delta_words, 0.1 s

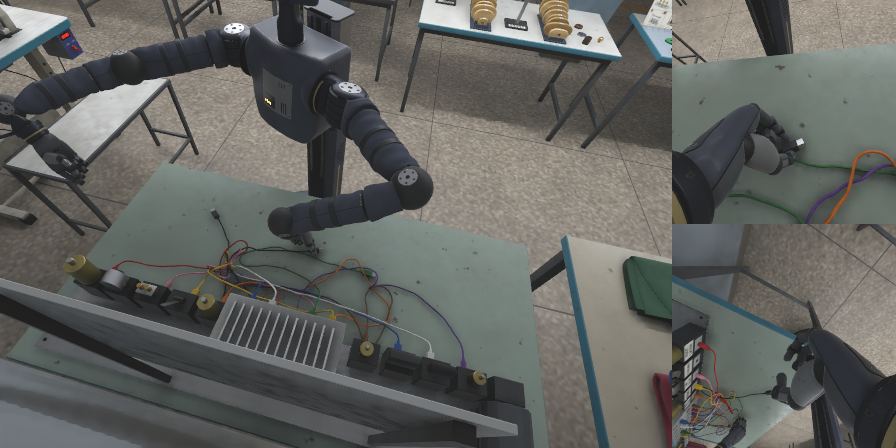R -679 709 620, 84 34 -41, -31 94 15, 10, tips 18 29 107, 18 65 108, 6 43 74, -10 41 66, -22 40 59. L -25 843 496, 37 89 -25, 16 -33 -93, 8, tips 15 -30 124, 16 -63 126, 7 -43 74, -10 -40 66, -21 -39 60. Base. Camera 862, 4 82 57, 100 -5 0

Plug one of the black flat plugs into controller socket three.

R right 0t500500499i500501500m500500500r500500500l500500500 L right 1 down 2 near 2 tipaway 1 close 1t499499500i500499500m500500500r500500500l500500500 B500500500
